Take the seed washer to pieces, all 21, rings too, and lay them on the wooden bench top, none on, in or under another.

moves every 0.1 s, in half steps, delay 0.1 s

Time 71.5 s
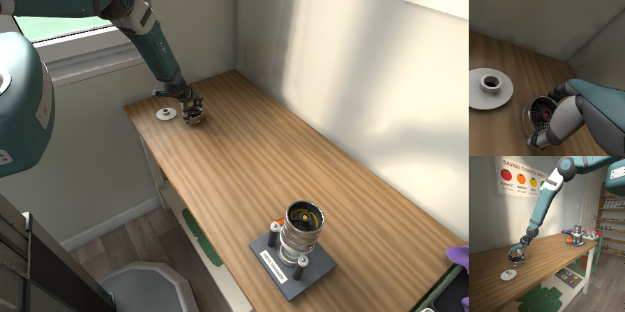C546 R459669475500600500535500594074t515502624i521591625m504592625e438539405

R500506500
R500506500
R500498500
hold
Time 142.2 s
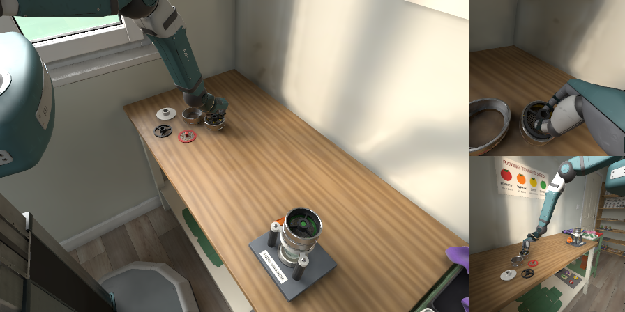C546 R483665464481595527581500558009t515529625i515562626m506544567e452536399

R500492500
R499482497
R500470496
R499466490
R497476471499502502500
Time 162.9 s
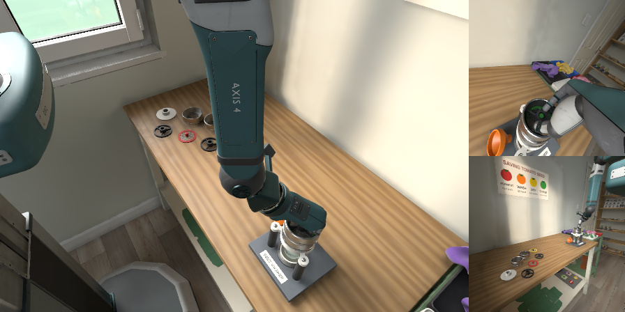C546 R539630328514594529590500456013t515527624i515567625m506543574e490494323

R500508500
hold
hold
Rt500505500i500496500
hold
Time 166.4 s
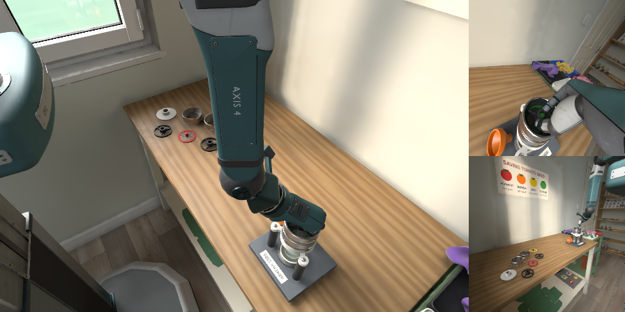C546 R539631328514594529590500456008t515531624i515563625m507545563e491496323

R500494500
hold
hold
hold
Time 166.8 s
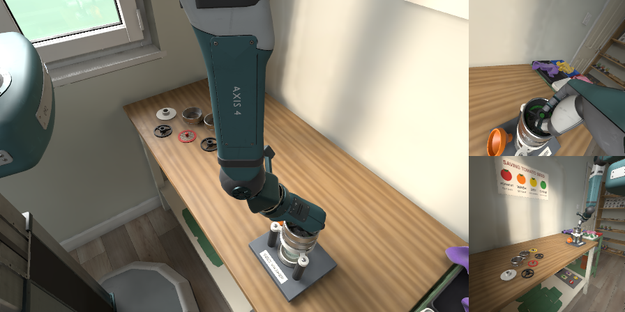C546 R539631328514594529590500456008t515531624i515563625m507545563e490495323

hold
Rt501508498i501493499
Rt500503499i500497499
Rt500499500i500501500
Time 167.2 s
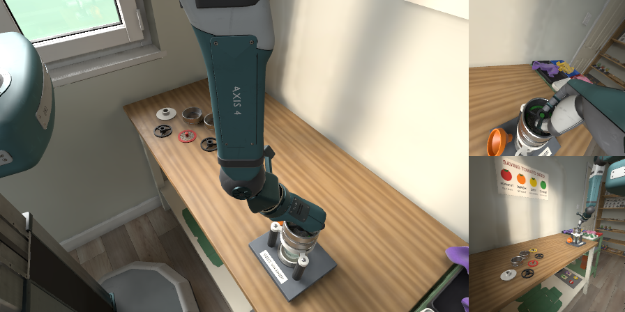C546 R539631328514594529590500456008t515531624i515564626m507545563e490495323

Rt500497500i500502500
Ri500502500
Rt500498500
Rt500498500m500499503
Rm500500506
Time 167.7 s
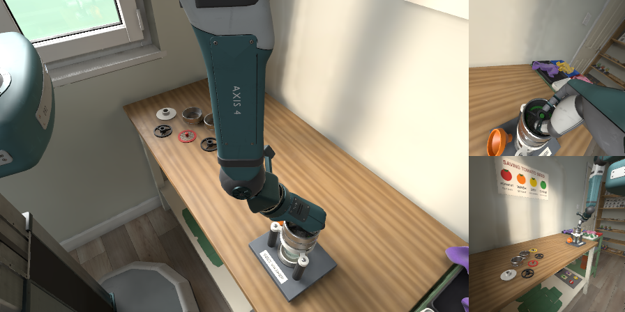C546 R539631328514594529590500456012t515528624i515566625m507545563e490495323

Rm500499507
R500502500m500500504
R500504500m500500502
R500504500m499500502
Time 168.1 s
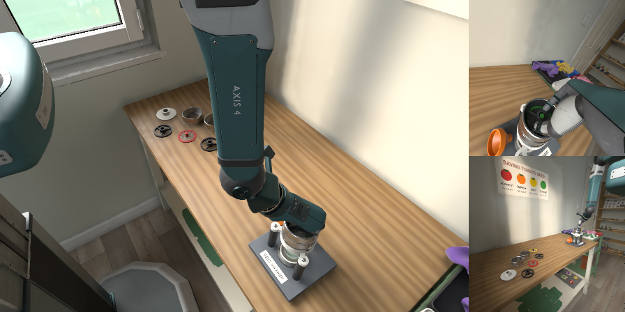C546 R539631328514594529590500456013t515527624i515567625m507543570e490495323

R500504500
R500504500m500500502
R500504500m500500502
Rm500500502
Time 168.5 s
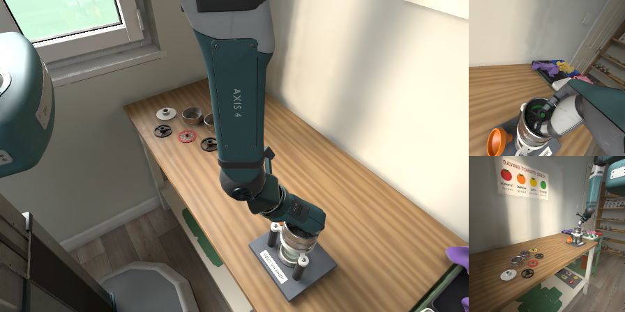C546 R539632328514594529590500456013t515527624i515567625m506543572e491496323

Rm500500502
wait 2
Rt500505500i500495500
hold
Rt500505500i500494500
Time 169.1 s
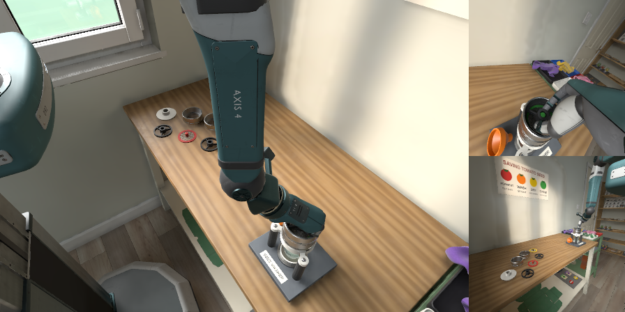C546 R539632328514594529590500456012t515527625i515566626m506543574e491496323

Rt500501499i500497499
Rt500505498i501494498m500500499
Rt501510497i502490497m500500497
hold
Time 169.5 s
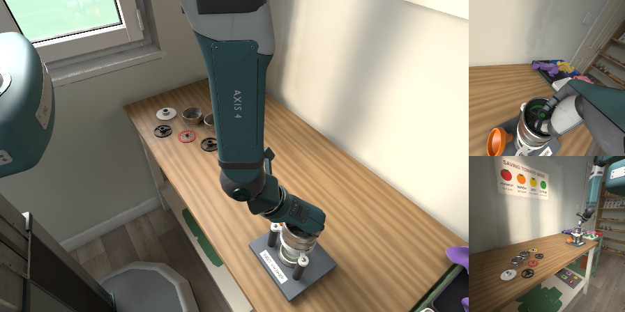C546 R539632328514594529590500456009t515529624i515563625m506543574e491496323

Rm500500497
Rm500500497
Rm500500497
hold
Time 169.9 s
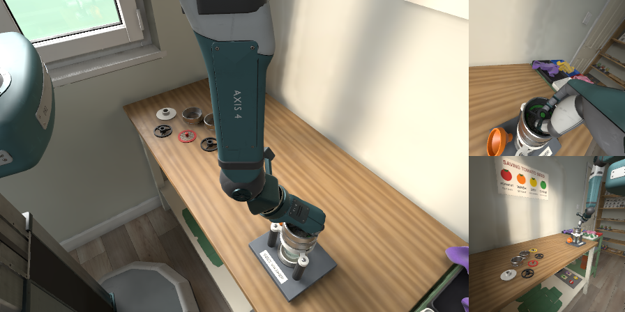C546 R539632328514594529590500456008t515530624i516563625m507543569e491496323

Rm500500497
R500496500
R500492500m500500497
R498492499
R497492501m500500497
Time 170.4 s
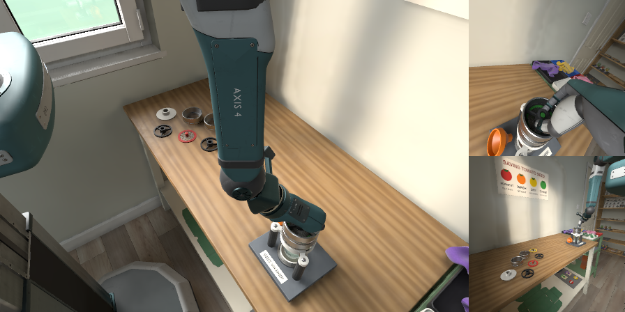C546 R539631328514594529590500456008t515530624i516563625m507543565e490495323

R499492502
R502492501
R501492498m500502499
R501492498
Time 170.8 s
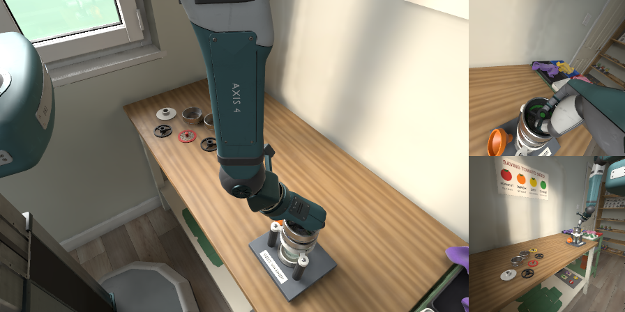C546 R539630328514594529590500456008t515530624i516563625m507544563e490494323

hold
R500498500
hold
hold
R500488500
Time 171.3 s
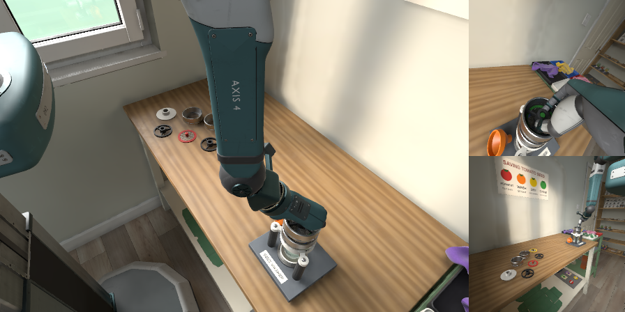C546 R539629328514595529590500456009t515530624i516563625m507545563e490493323

R499478502500498500500
R498468512500496500500
R499468527500494500500
R499478547500490500500
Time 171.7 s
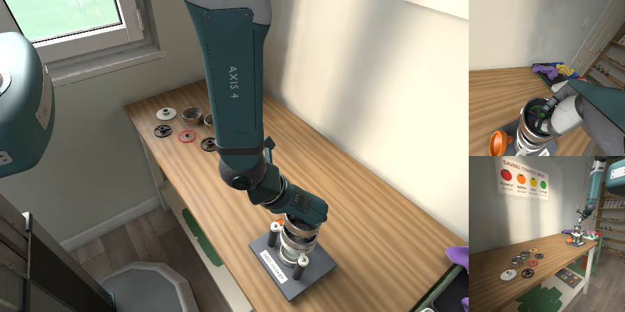C546 R539624330514595529590500457009t515530624i516563625m507545563e489490324

R498492567500486500500
R499500577500482500500
R500502580500482500500
R500504580500482500500
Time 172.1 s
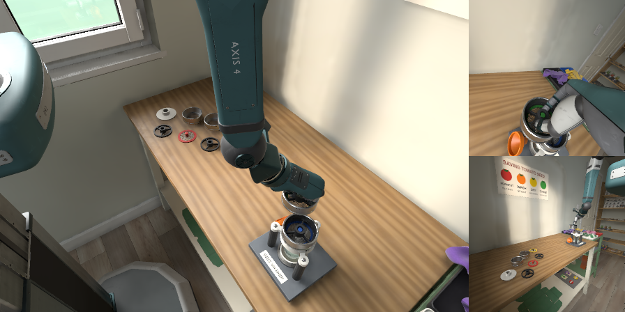C546 R539623343511595530594500467009t515530624i516563625m507545563e488487331

R500502580500484500500
R497502580502484501500
R492502582502484501500
R488500580500484500500t502509498
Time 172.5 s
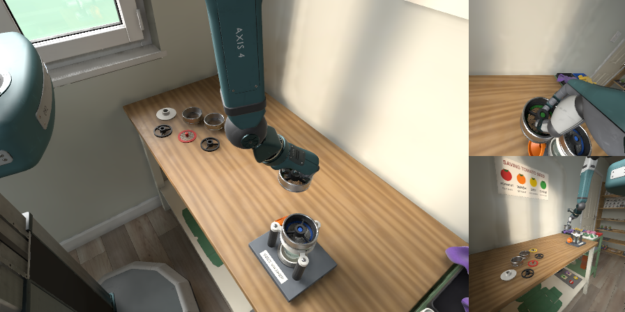C546 R538623359507595532598500478009t515530624i516563625m507545563e487489340

R483500577500484500500
R478500574500484500500
R472502573500484500500
R468502571501484498500
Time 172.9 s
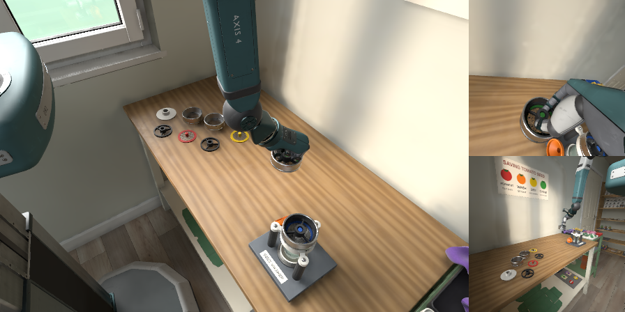C546 R535624375503595532600500490009t516530624i516563625m507545563e485489350

R465502569500484500500
R464502571500484500500
R465500572500484500500
R465500569500484500500
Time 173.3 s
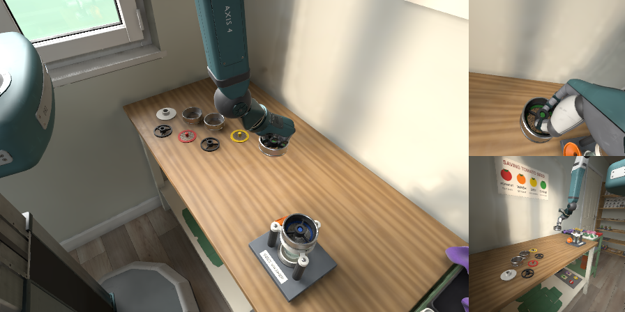C546 R528624389499595532600500502009t516530624i516563625m507545563e482490359

R464500567500484500500
R463500569500484500500
R461502568500484500500
R461502568500484500500
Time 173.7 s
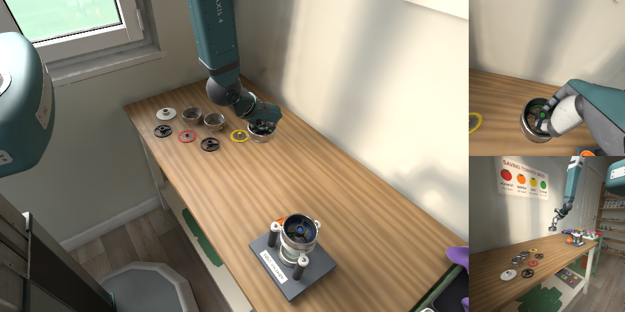C546 R521624403495595532599500514009t516530624i516563625m507545563e478490367

R461502568500484500500
R461500568502484501500
R459502567502484501500
R460502569500484500500
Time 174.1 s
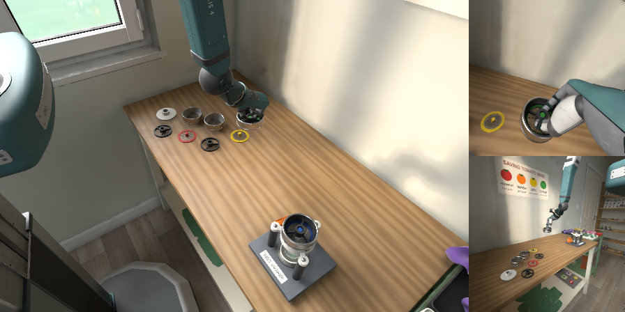C546 R513625416492595531597500525009t516530624i516563625m507545563e473491375

R460504569500484500500
R461504568502484501500
R463504569502486501500
R463502569502486501500
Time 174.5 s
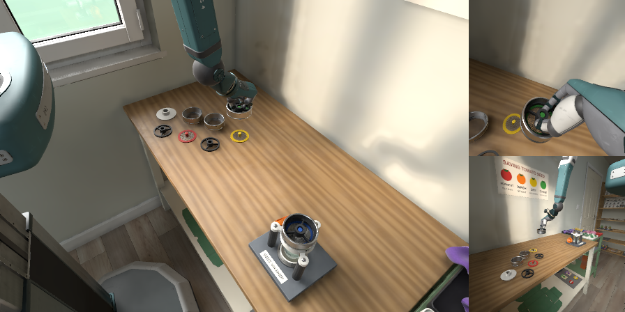C546 R504626432488595530593500537009t516530624i516563625m507545563e466493384

R460502565500486500500
R456502560501484498500
R449502556501484498500
R442502553500486500500
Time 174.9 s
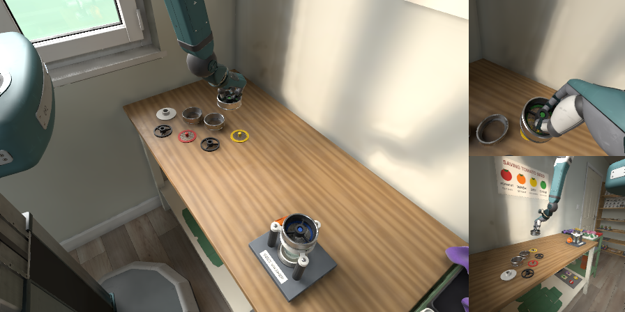C546 R497627443486595529589500546009t516530624i516563625m507545563e462495389

R436502547502486501500
R434502542500486500500
R432502538500484500500
R432502538500484500500
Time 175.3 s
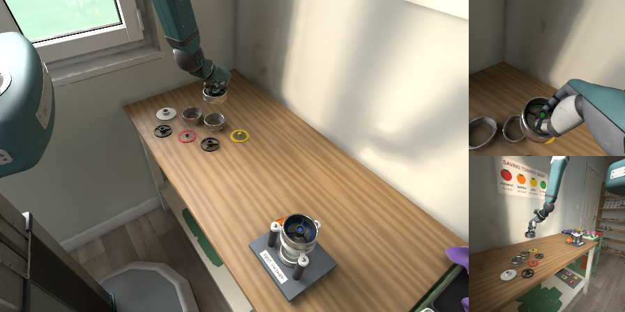C546 R484627453483595527584500555009t516530624i516563625m507545563e455496394

R431502540500486500500
R432502541502486501500
R431502540500486500500
R432502538500484500500
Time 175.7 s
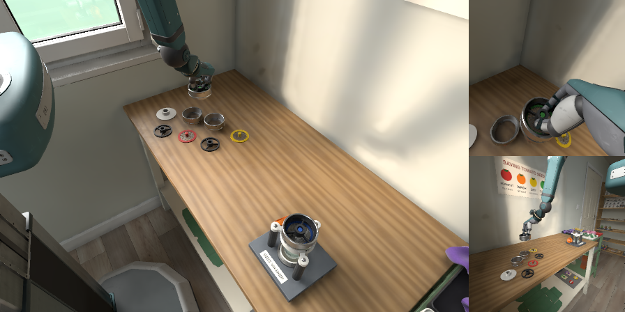C546 R470628461480595525577500563009t516530624i516563625m507545563e448497399

R432502538500486500500
R431500535500486500500
R427498533500486500500
R427500533500486500500
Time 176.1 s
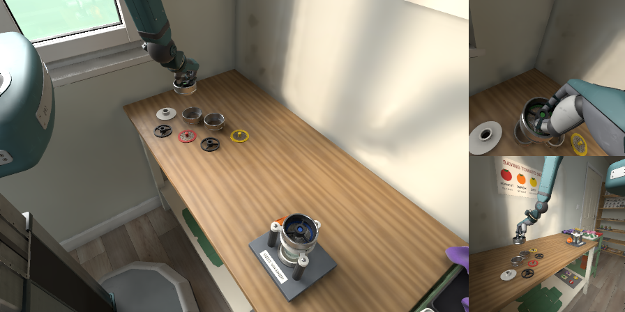C546 R456628468477595523570500571009t516530624i516563625m507545563e440498403

R429502534500486500500
R429502534500486500500
R429502534502486501500
R438502530502488501500
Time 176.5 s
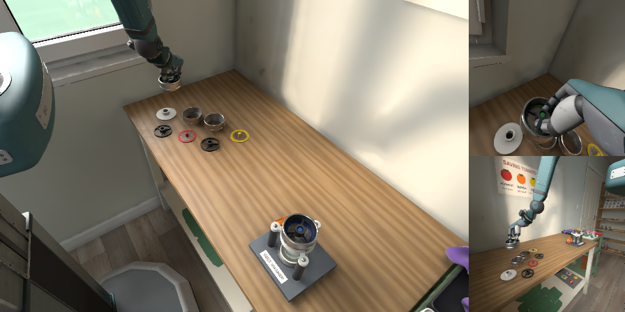C546 R442629475475595520562500578009t516530624i516563625m507545563e432499406

R450502525500490500500
R463500518500492500500
R474500513
R485500506
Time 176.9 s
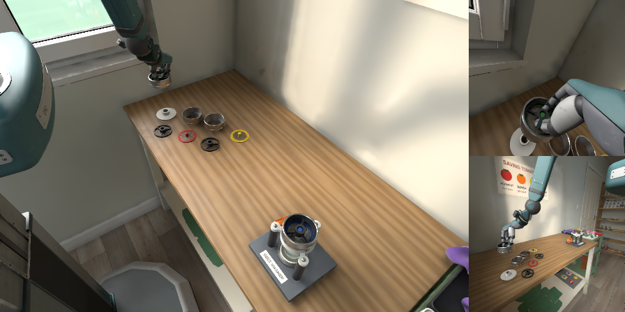C546 R432629480474595518557500582009t516530624i516563625m507545563e426501408

hold
R498498499500500500500
hold
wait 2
R500504500
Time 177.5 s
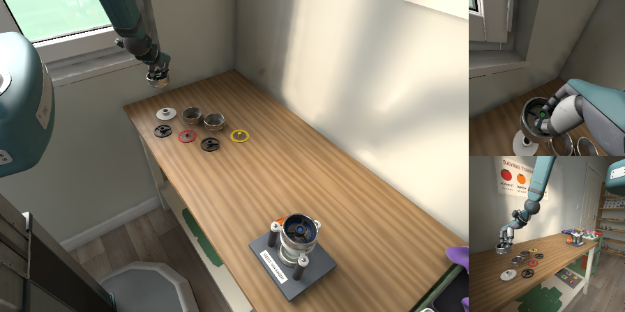C546 R431629481473595518557500582009t516530624i516563625m507545563e425501408

R500514500e500514500
R501528498e500528500
R501542498e500542500
R500552500e499552502
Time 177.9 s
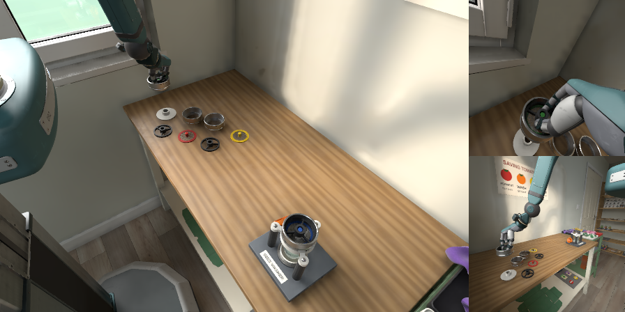C546 R431634480473595518557500582009t516530624i516563625m507545563e425504409

R500552500e499552502
R500544500e500544500
R500542500e500542500
R500538500e500540500
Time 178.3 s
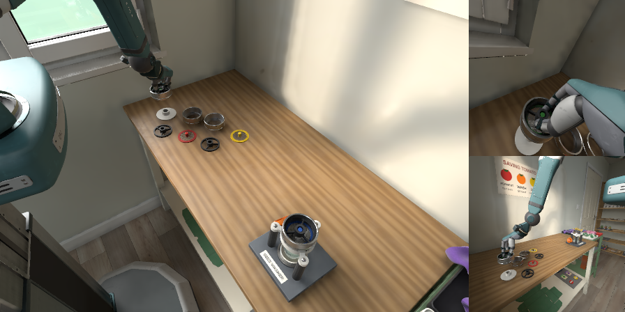C546 R431646480473595518557500582009t516530624i516563625m507545563e425517409

R500538500e500540500
R500538500e500540500
R501540498e500540500
R500536500e500538500
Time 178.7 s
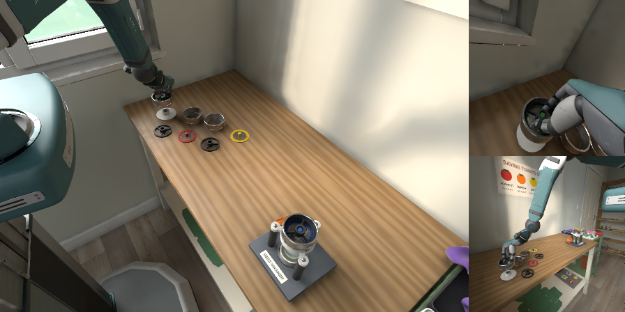C546 R431653481473595518557500582009t516530624i516563625m507545563e425523409

R500530500e499532497
R500518500e499520497
hold
hold
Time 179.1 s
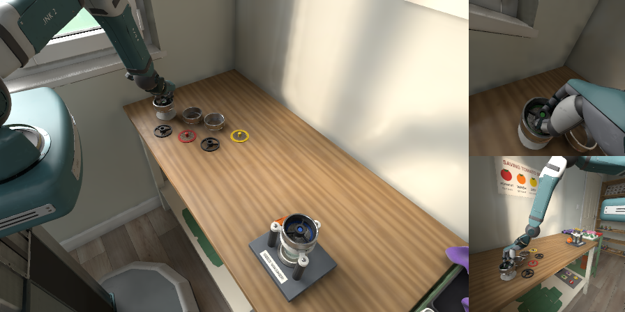C546 R431658481473595519557500582009t516530624i516563625m507545563e425530408

hold
hold
hold
R501504498
R501508498
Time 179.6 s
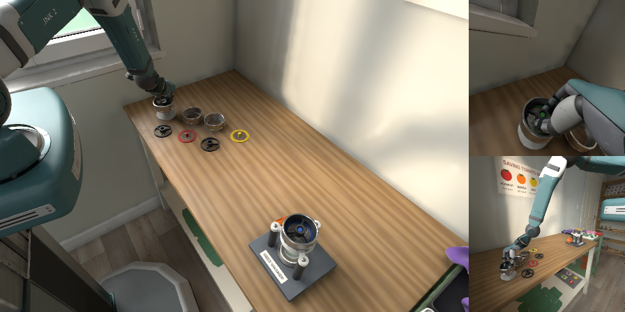C546 R431658481473595518557500582009t516530624i516563625m507545563e425530409

R500514500
R500516500
R500514500
R500508500
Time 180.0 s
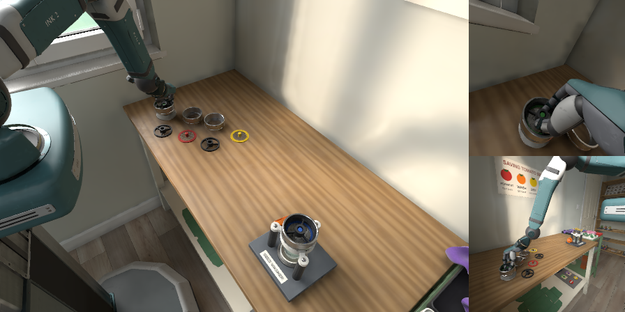C546 R431661481473595518557500582009t516530624i516563625m507545563e425532409

R500504500
hold
R501500498
hold
hold
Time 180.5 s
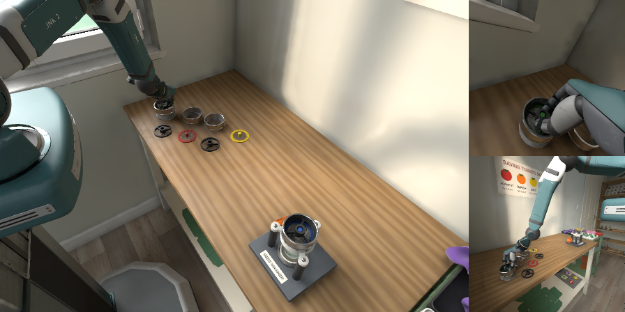C546 R431662481473595518557500582009t516530624i516563625m507545563e425533409

hold
R500500500
R500504500
R500506500
R498508499
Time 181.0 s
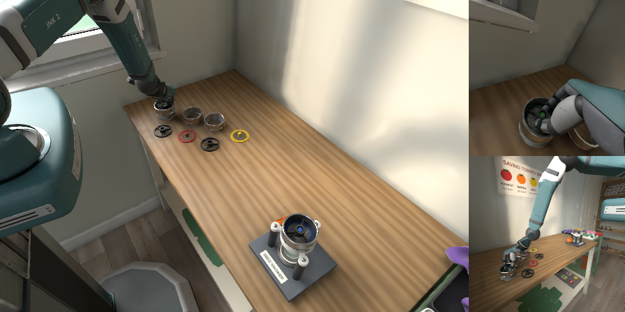C546 R431663480473595518557500582009t516530624i516563625m507545563e425534409

R498508499
R500508500
R500498500
hold
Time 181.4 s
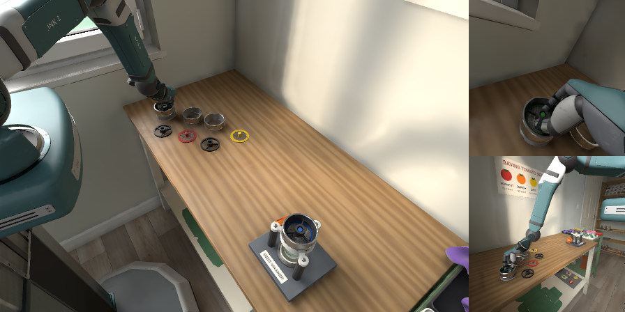C546 R431664481473594519557500582009t516530624i516563625m507545563e425535409

hold
hold
hold
hold
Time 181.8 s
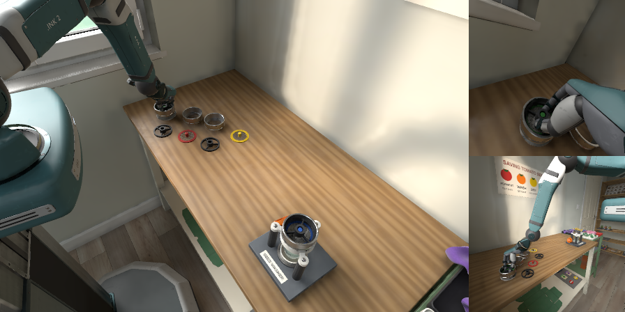C546 R431663480473595519557500582009t516530624i516563625m507545563e425535409

Rt500506499i501494499
Rt500501500i500499500
Rt500499500i500501500
Rt500497500i500504500
Rt500497500
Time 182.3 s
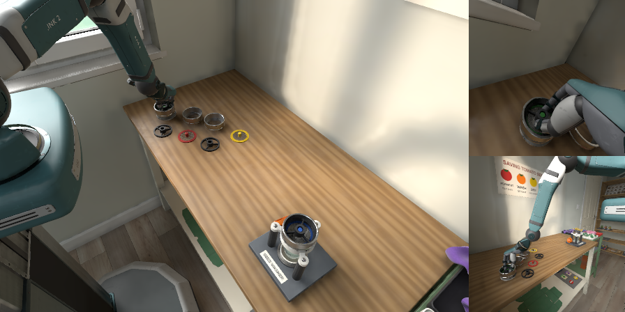C546 R431663481473595519557500582011t516529625i516564626m507545563e425535409

hold
Rm500499504
Rm500498507
Rt499499500i499501500m500498507
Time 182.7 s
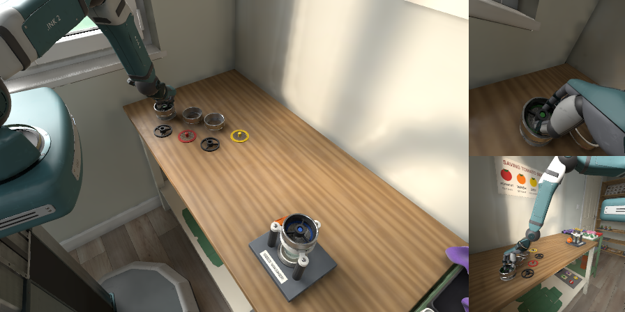C546 R431663481473595518557500582014t516526625i516567626m507545565e425535409

Rm500500503
Rm500500502
Rm500500502
hold
Rm499500502
Rm499500502
Rm500500502
R500494500m500501502
